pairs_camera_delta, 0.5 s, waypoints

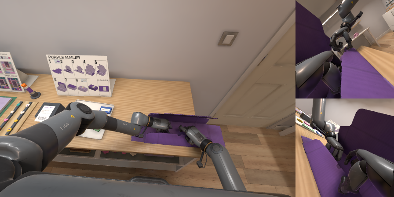R 210 209 742, -25 20 95, -46 -88 6, 20, tips 17 22 107, 26 74 109, 6 44 75, -13 40 66. L 126 209 803, 48 54 69, -88 25 41, 0, tips 23 -44 81, 24 -50 125, 6 -44 75, -13 -40 67. Base. Camera 1604, 0 -59 -81

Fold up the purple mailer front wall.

R: position x=+1 y=-1 z=+8 rotation rx=-0.2 ry=+0.0 rz=-0.1 grip=+4 thumb thumb_x=-1 thumb_y=-3 thumb_z=+1 index index_x=+0 index_y=+0 index_z=+0 middle middle_x=+0 middle_y=+0 middle_z=+0 ring ring_x=+0 ring_y=+0 ring_z=+0 | L: position x=-2 y=+5 z=+3 rotation rx=-0.1 ry=-0.8 rz=-0.2 thumb thumb_x=+0 thumb_y=-1 thumb_z=+0 index index_x=+0 index_y=+0 index_z=+0 middle middle_x=+0 middle_y=+0 middle_z=+0 ring ring_x=+0 ring_y=+0 ring_z=+0 | base forward=+0 left=+0 turn_left=+0.0
